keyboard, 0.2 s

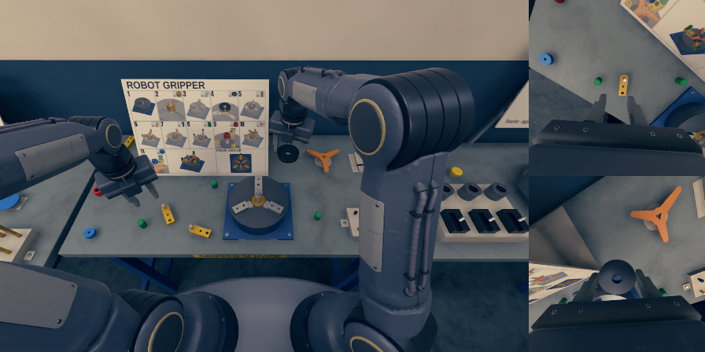R 73 528 470, 0 100 1, 93 0 -36, 67. L -307 524 305, 0 100 0, 86 -1 51, 38. Base. Head 0 54. Camera 646, 0 81 58, 100 0 0

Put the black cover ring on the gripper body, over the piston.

R> a17 r8 s40 q6 x10
